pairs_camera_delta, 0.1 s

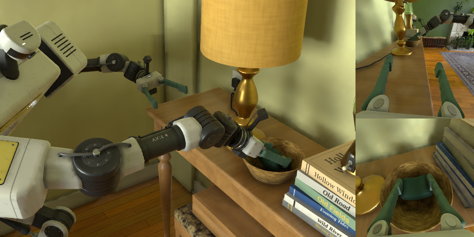R 292 107 1251, 74 32 59, 44 44 -78, 71. L -28 -81 1562, 60 45 -67, -80 42 -43, 124. Camera 1500, -1 -87 -48

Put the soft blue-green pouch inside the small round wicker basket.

R: position x=+2 y=+10 z=+6 rotation rx=-0.1 ry=+0.0 rz=+0.2 grip=+31
